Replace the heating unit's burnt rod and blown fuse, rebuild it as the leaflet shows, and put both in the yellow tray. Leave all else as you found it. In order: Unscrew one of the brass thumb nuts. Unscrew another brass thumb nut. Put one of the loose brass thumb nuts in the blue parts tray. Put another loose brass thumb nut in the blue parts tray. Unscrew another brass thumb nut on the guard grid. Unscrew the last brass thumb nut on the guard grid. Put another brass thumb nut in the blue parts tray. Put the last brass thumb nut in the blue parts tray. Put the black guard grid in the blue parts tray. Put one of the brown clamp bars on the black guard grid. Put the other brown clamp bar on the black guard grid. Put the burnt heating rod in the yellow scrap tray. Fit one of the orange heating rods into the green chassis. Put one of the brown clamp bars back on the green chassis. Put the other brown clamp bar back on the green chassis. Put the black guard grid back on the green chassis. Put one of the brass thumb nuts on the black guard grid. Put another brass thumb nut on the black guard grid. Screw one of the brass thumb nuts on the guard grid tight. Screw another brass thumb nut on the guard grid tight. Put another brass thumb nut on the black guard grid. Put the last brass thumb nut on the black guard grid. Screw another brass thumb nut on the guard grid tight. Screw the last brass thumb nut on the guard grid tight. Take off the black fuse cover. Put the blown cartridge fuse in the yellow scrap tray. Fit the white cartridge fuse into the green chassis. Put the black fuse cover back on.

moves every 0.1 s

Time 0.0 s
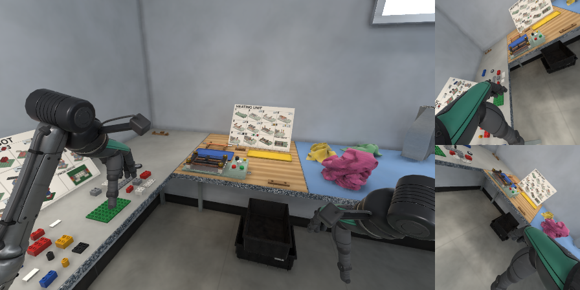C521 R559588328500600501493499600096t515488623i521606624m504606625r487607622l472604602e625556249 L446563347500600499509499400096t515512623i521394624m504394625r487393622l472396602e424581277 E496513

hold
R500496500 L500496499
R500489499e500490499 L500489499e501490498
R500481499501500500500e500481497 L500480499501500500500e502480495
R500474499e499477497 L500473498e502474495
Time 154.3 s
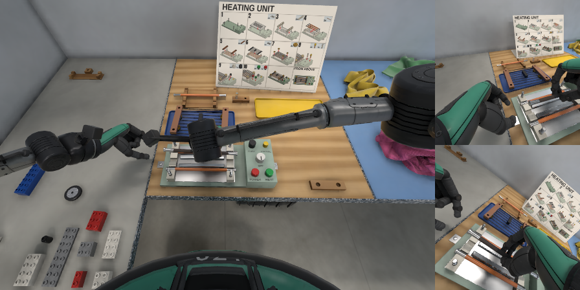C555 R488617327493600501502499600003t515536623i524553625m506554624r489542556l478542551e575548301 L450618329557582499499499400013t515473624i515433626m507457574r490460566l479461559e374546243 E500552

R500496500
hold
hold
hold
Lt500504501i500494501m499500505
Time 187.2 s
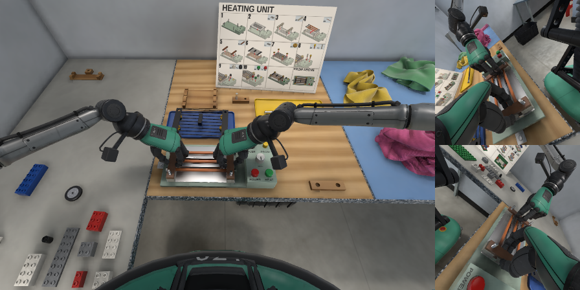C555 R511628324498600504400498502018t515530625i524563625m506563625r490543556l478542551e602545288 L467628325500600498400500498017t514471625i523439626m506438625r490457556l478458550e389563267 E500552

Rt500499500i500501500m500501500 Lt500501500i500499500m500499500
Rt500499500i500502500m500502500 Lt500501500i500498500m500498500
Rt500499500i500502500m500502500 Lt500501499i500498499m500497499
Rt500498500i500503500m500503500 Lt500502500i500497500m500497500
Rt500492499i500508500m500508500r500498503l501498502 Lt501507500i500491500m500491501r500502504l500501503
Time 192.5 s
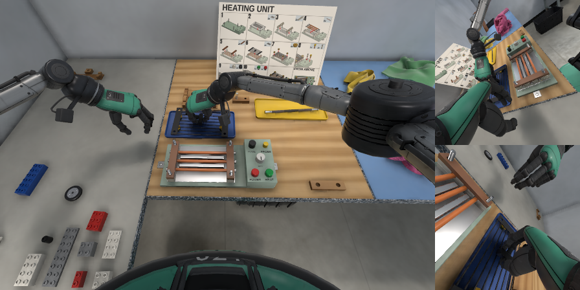C555 R487630370500596527400499506012t515532625i524559626m506561625r490540566l478539559e563555302 L441614344499600499403499475035t515479625i523428626m506428625r490460566l479461560e384554265 E500552

Rt501512496i499495498m500492497r500500499l501500499
Rt502523492i498491496m499487495r500500497l501500497
Rt503529488i498487495m499486494
Rm499487494r500500497l501500497
R500496499m499487493r500500497l501501497
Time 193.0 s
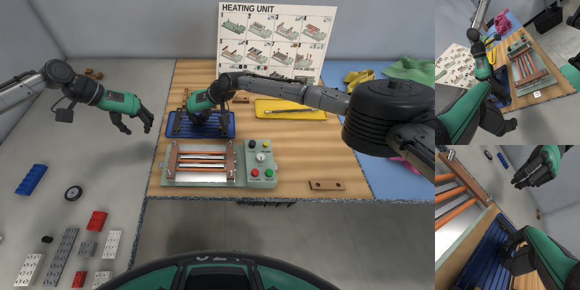C555 R486630370500596527400499506008t515534624i524558625m507558625r490540563l479539556e563555302 L441614344499600499403499475035t515479625i523428626m506428625r490460566l479461560e384554265 E500552

R500492499
R500486500r500500497l500500498e504488503
R501480500r500501497l500500498
R501477500
R501478499
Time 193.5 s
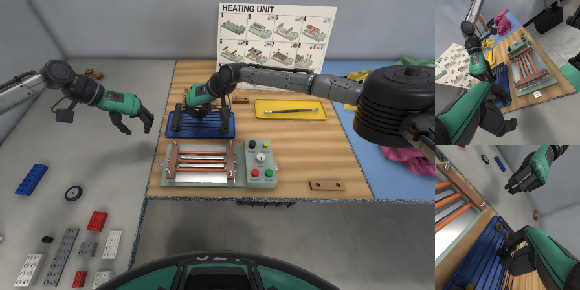C555 R487622370500596527400499506008t516534624i524558625m507558625r490541559l479540553e566549303 L441614344499600499403499475035t515479625i523428626m506428625r490460566l479461560e384554265 E500552

R501480500r500501498l500501499
R500484499
R499490500
Rr500501499l500501499
hold
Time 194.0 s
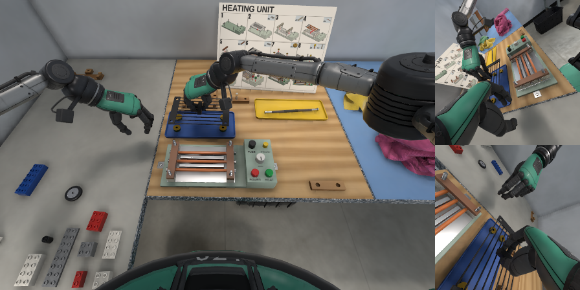C555 R487616370500596527400499506008t516534624i524558625m507558625r490542557l478541551e568546304 L441614344499600499403499475035t515479625i523428626m506428625r490460566l479461560e384554265 E500552

hold
R501500490
R502499478500499500500
R503498468e522488498
R502497460500498501500i497487494r499501499e524484497
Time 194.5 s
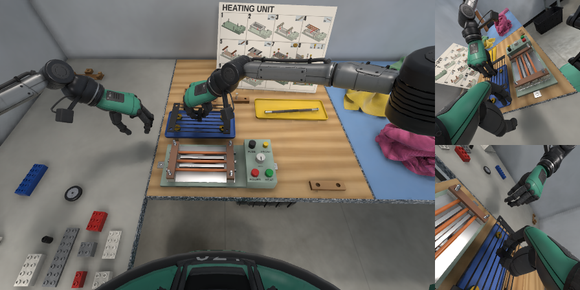C555 R487615359500596527400499505008t516534624i524558625m507558625r490542556l478542551e574543303 L441614344500600499403499475035t515479625i523428626m506428625r490460566l479461560e384554265 E500552

R502498454
R503498453499498501500
R502500457499498501500
R501502463
R501503468
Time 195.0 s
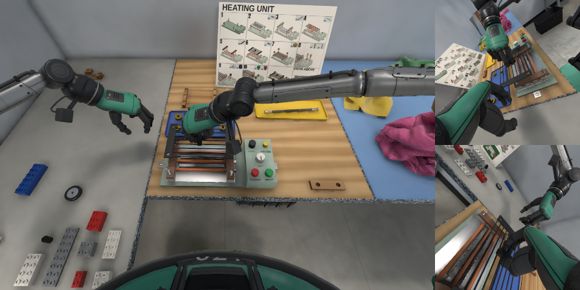C555 R488616336498596527400497502008t515534624i524557625m507558625r490543556l478542551e585537300 L441613344500600499403499475035t515479625i523428626m506428625r490460566l479461560e384554265 E500552

R501504473e509500496
R501504477e506501497
R501503482
R501502490
hold
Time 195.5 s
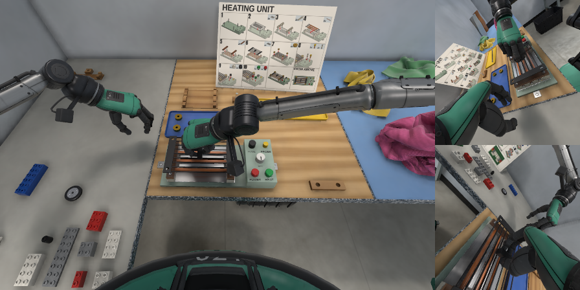C555 R489617327498596527400497502008t515534624i524557625m507558625r490543556l478542551e588539298 L441614344499600499403499475035t515479625i523428626m506428625r490460566l479461560e384554265 E500552

hold
R500500499501499499500
R501501499502500499500
R501502499
R501502499
R501503500
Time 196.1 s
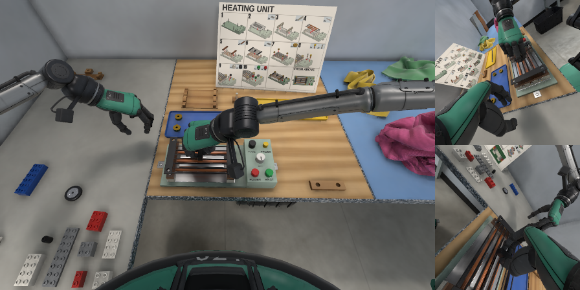C555 R489618327498596528400498502008t515534624i524557625m507558625r490543556l478542551e588540298 L441614344499600499403499475035t515479625i523428626m506428625r490460566l479461560e384554265 E500552

R500503500
R500503500
R500503499
R501502499
hold
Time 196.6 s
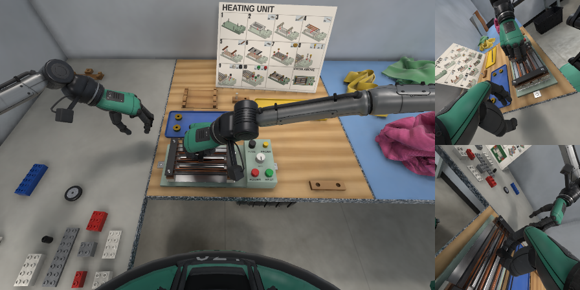C555 R490620327498596528400498502008t515534624i524557625m507558625r490543556l478542551e588541298 L441614344499600499403499475035t515479625i523428626m506428625r490460566l479461560e384554265 E500552

Rt504527488
hold
R500500500
R500502500
R499505500
R499506500
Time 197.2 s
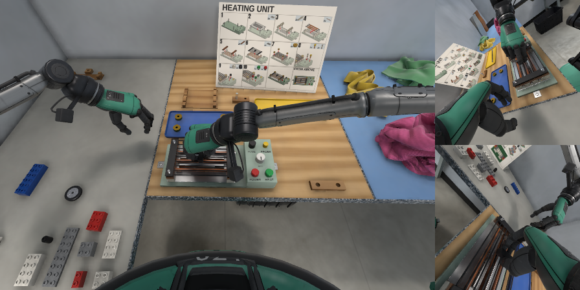C555 R489622327498596528400498502008t516535624i524558625m507558625r490543556l478542551e588542298 L441614344499600499403499475035t515479625i523428626m506428625r490460566l479461560e384554265 E500552

R500505501
R500503501
R500501500
hold
hold
R500500500t502514495i498493498m499493497 L503500505500498500500t500501500i500499500m500498500
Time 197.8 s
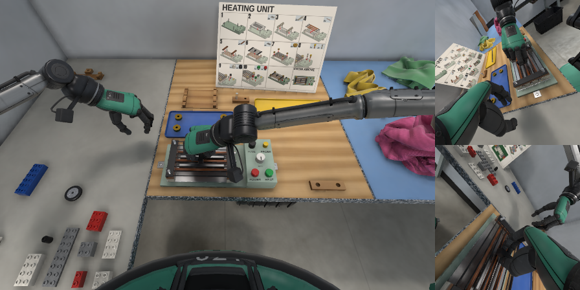C555 R489623327498596528400498502008t516535624i524558625m507558625r490543556l478542551e587543298 L441614344499600499403499475035t515479625i523428626m506428625r490460566l479461560e384554265 E500552

Rt500501500i500499500m500499500 L507501510500497500500
R501500499t500499500i500501500m500501500 L511502514500497500500m500499500
R501499499t500499500i500502500m500502500 L513502517500496500500
R500490500t500499499i500502499m500502499 L517502521500495500500
R500481503t500498500i500503500m500503500 L520502524501494500500
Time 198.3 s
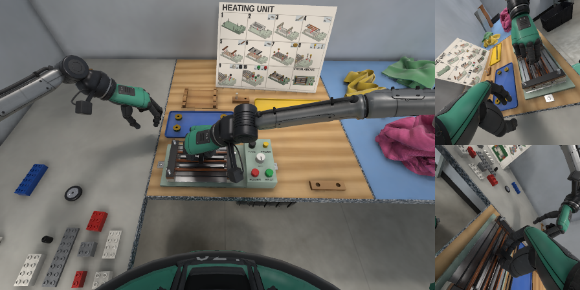C555 R489622327498596528400498502013t516532624i524560625m507560625r490543556l478542551e588542298 L447615352500600499405499468037t515479625i523427626m506427625r490460566l479461560e390557272 E500552

R506482515498504500500t500492500i500508500m500509500r500499504l500499503 L520502525501493501500
R512489528495510501500t500488500i500512500m500512500 L520502525501493501500
R516495541492514502500t500491500i499510500r500498507l501498506e498492502 L521503525500494500500
R518498549491515502500e495496503 L520504525500494500500
R519499553491516502500r500501503l500500503e493503503 L519505525501494500500
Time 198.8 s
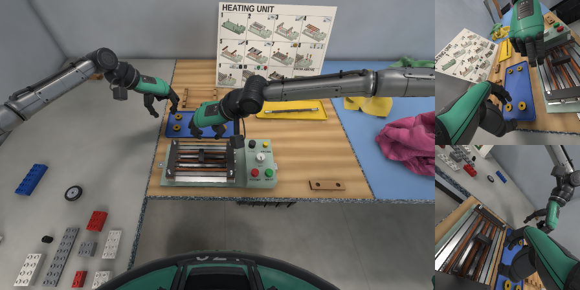C555 R496616344501598518402497520037t515521624i524572625m507573625r490541563l479539557e588537299 L458617366499600498410499457037t515479625i523427626m506427625r490460566l479461560e401560283 E500552

R520500552491517502500r500500502l500500502e491508503 L518507524501494500500
R520501551492517503500r500500502l500500502e488510504 L513511519501495500500
R520503550492516502500 L507515516
R516512543494513501500r500499501 L503517512
R511520535496509501500r500499501 L501515509
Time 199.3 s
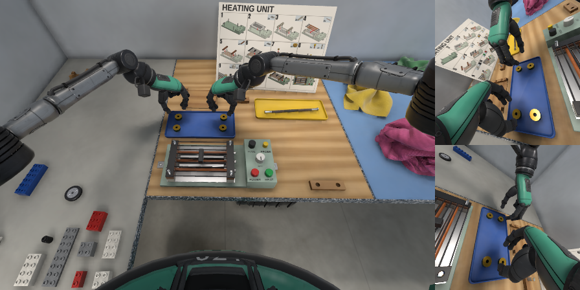C555 R506619370500600502412499548037t515521624i523573625m507573625r490541565l478539559e579544301 L464623376500600499413499451037t515479625i523427626m506427625r490460566l479461560e413562290 E500552

R506522523 L500512506
R502518512 L500508504
R500511504 L500504502
hold
R500500500
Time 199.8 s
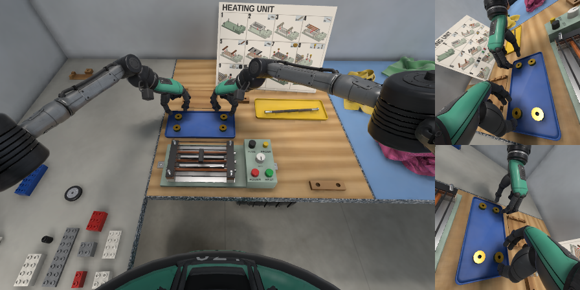C555 R507627377499600500414499551037t515521624i523573625m507573625r490540566l478539559e572551301 L464627378500600500413499451037t515479625i523427626m506427625r490460566l479461560e417563291 E500552

hold
R500501500
R500506500 L499506499500499500500
R500511499 L499512498
R500512499 L499513498
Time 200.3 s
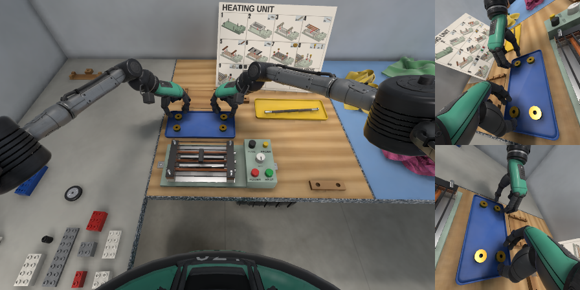C555 R508630377499600500414499551037t515521624i523573625m507573625r490540566l478539559e571552301 L464631378500600500413499450037t515479625i523427626m506427625r490460566l479461560e417564291 E500552

R500512500501501500500 L499511499
R500510500 L500510499
R500508499 L501508499
R500505499 L500505500
hold
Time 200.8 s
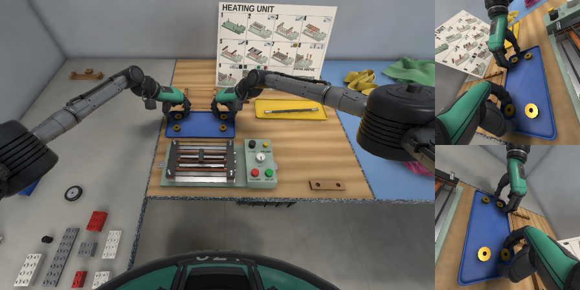C555 R508634376499600501415499552037t515521624i523573625m507573625r490540566l478539559e569555300 L464635378500600500413499450037t515479625i523427626m506427625r490460566l479461560e419566291 E500552

hold
hold
R500499500
hold
R500498500
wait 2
R500500500
hold
Rt500502500i500499500m499497500 Lt500496500i500504500m500503500
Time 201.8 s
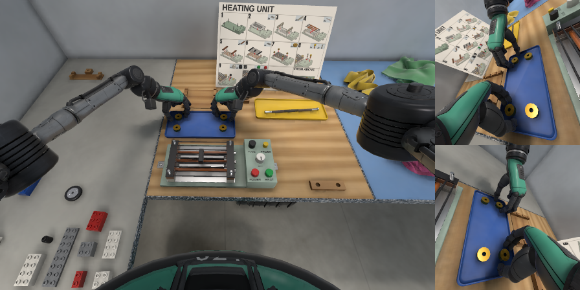C555 R508634377499600501415499552037t515521624i523573625m507573625r490540566l478539559e569555300 L464635378500600500413499450037t515479625i523427626m506427625r490460566l479461560e419566291 E500552

Rt500508500i500493500m499492500 Lt500491500i500509500m500509500
Rt500511500i500490500m500489500 L500500499t500496500i500504500m500503500
Ri500490500m500495500 Lt501490498i500505499m500505499r500500499l500499499
Rt500503500i500496500m500496500 Lt500498500i500503500m500503500r499500500l500499500
Rt500504499i500499500m500497499 Lt500496500i500505500m500505500
